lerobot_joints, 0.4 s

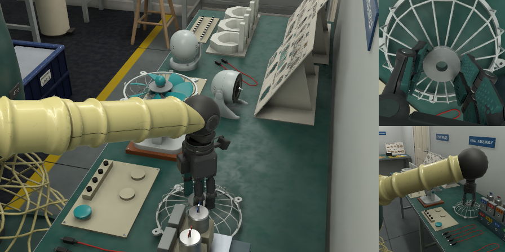R joints 118 43 52 102 107 70 19, 755 -239 75, 0 0 -100, 50 -87 0, 49. Torso joints 532. Base. Camera 858 -1042 844, -13 81 -57, 99 15 -1
{"j1.pos": 118.5, "j2.pos": 43.3, "j3.pos": 52.2, "j4.pos": 102.2, "j5.pos": 107.2, "j6.pos": 69.8, "j7.pos": 19.1, "grip.pos": 44, "t1.pos": 531.8, "forward.pos": 0.0, "left.pos": 0.0, "turn_left.pos": 0.0}

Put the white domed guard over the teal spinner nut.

{"j1.pos": 119.2, "j2.pos": 43.5, "j3.pos": 52.5, "j4.pos": 102.4, "j5.pos": 107.8, "j6.pos": 70.5, "j7.pos": 18.9, "grip.pos": 35, "t1.pos": 531.8, "forward.pos": 0.0, "left.pos": 0.1, "turn_left.pos": 0.0}
